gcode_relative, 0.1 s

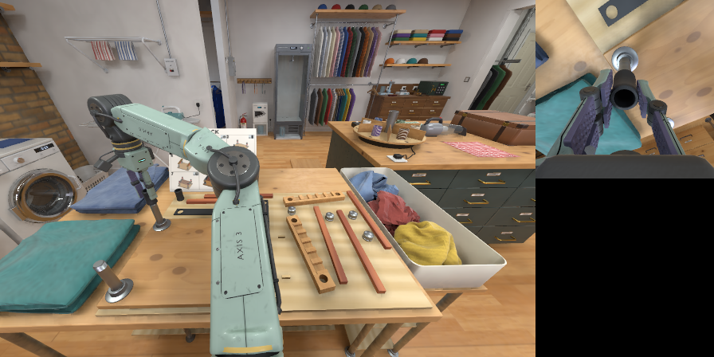R 794 188 179, 0 0 -100, -75 -67 0, 28. Base. Camera 241 -28 510, 81 -26 -52, -31 -95 0

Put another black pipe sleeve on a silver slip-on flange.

G91 G1 X-0.8 Y1.3 Z-14.0 A0.0 B0.0 C0.0 S0.1
